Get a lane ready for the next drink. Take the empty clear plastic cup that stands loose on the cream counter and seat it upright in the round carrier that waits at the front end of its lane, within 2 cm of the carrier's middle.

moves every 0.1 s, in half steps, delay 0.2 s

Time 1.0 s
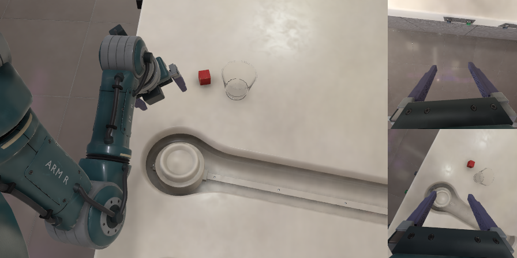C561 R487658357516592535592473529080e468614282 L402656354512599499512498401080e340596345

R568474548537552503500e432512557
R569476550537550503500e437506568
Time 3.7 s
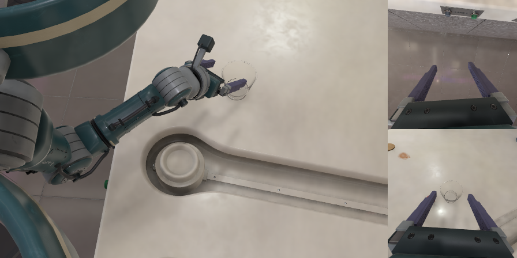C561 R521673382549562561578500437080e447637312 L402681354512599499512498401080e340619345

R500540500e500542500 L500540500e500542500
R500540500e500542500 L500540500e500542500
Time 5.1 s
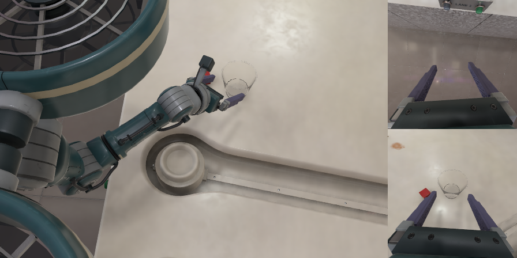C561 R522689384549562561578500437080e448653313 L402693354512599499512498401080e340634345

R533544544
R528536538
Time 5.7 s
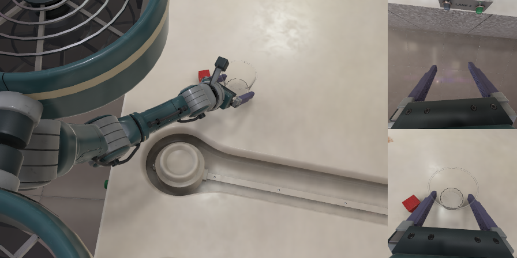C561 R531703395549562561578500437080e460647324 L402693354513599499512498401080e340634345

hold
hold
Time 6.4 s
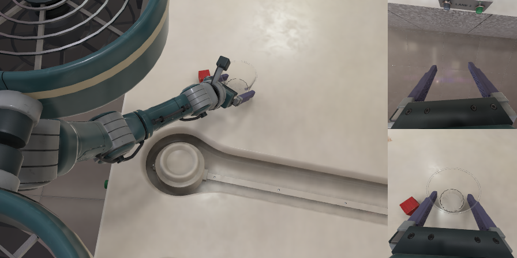C561 R532703396549562561578500437077e463646325 L402693354512599499512498401080e340634345

R500500500500500500497
hold
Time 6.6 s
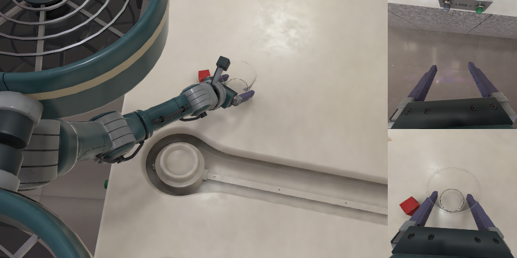C561 R532703396549562561578500437074e463646325 L402693354512599499512498401080e340634345

hold
R498490495500498500500
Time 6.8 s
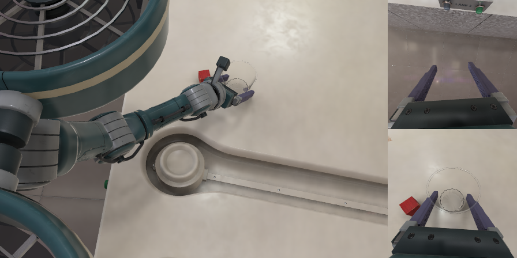C561 R532703396549562561578500437072e463646325 L402693354512599499512498401080e340634345

R492474488500492500500
R478464471500486500497
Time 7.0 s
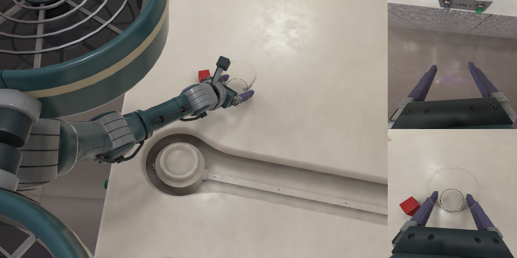C561 R531703396549562562578500437072e463646325 L402693354512599499512498401080e340634345

R459460448500482500496
R444466431500478500508
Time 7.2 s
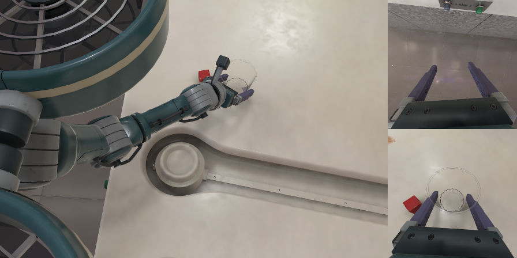C561 R530700394547562563580500440072e461647324 L402693354512599499512498401080e340634345

R439474424500474500500
R438484421500474500500
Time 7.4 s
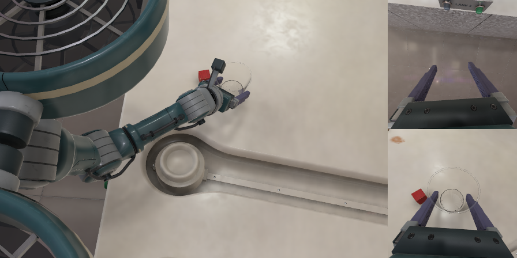C561 R525696388543562566584500446070e456651318 L402693354512599499512498401080e340634345

R437490419500474500508e471514403
R437496419501476502500e475504402
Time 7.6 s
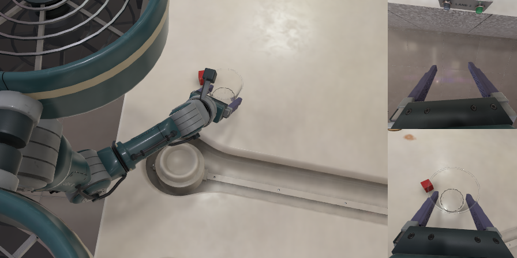C561 R519693380537562569589500453070e452654310 L402693354512599499512498401080e340634345

R437500419501476502500e479496402
R437506419501476502500e486486392
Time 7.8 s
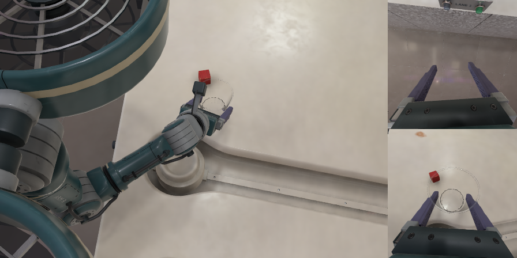C561 R513692371531562572592499461070e448655300 L402693354512599499512498401080e340634345

R439512418500474500500e497474383
R443520423500476500500e502466394
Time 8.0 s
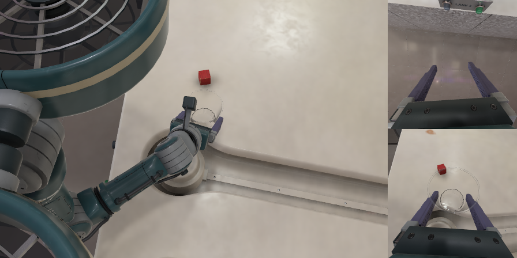C561 R508692365526562574594500467070e446655290 L402693354512599499512498401080e340634345

R450526433501478502500e499466419
R461530448501482502500e498476448
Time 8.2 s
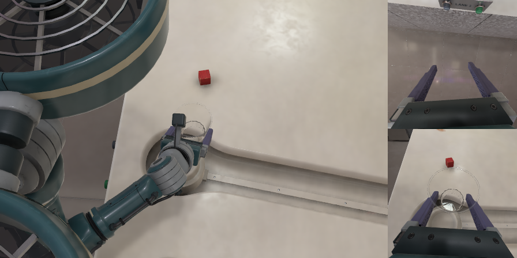C561 R500693355518562576597499478070e445653278 L402693354512599499512498401080e340634345

R476534467500488500500e503488472
R486528484500492500500e506496489
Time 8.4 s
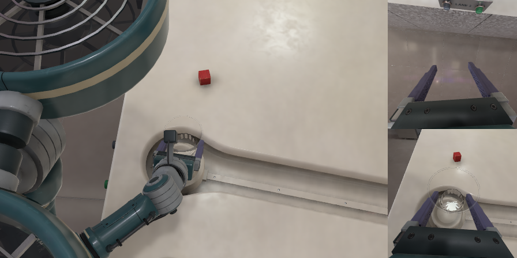C561 R495696348512562578599500485070e445649269 L402693354512599499512498401080e340634345

R495514494
hold
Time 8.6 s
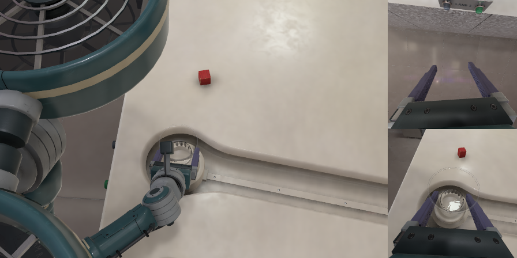C561 R493699346509562578599500488070e445648266 L402694354512599499512498401080e340634345

hold
R498514501
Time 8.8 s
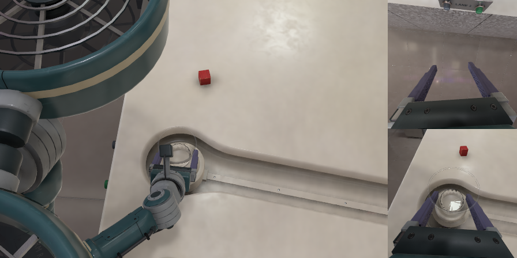C561 R492701345508562578599500490070e445647265 L402693354512599499512498401080e340634345

R498528501
R498530501
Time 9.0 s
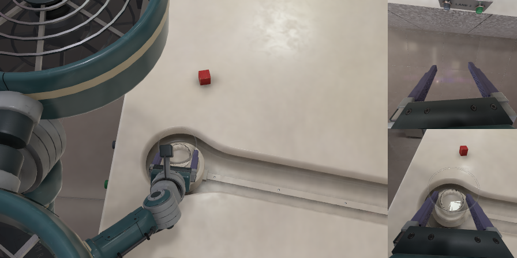C561 R492701345508562578599500490070e445647265 L402693354512599499512498401080e340634345

R500522500
hold
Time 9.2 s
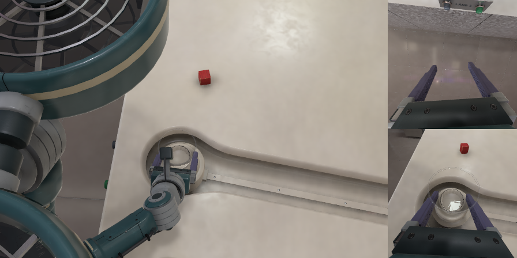C561 R492704345508562578599500490070e445648266 L402693354512599499512498401080e340634345

hold
hold
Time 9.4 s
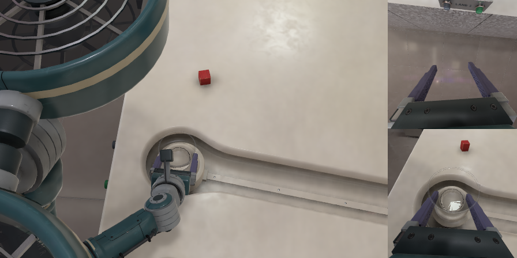C561 R492706345508562578599500490070e446648267 L402693354512599499512498401080e340634345

R500500500500500500514
hold
hold
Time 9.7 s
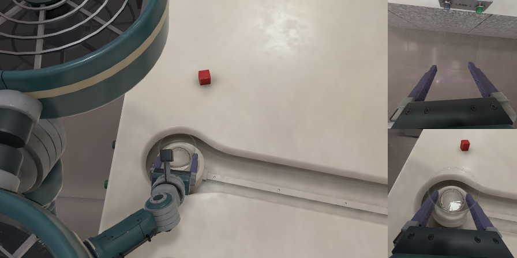C561 R492706345508562578599500490070e446648267 L402693354512599499512498401080e340634345

hold
hold
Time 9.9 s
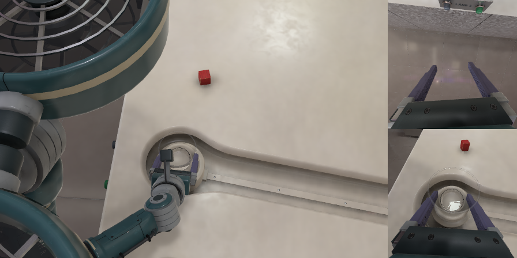C561 R492706345508562578599500490077e446648267 L402693354512599499512498401080e340634345

hold
R499496494
R499486483
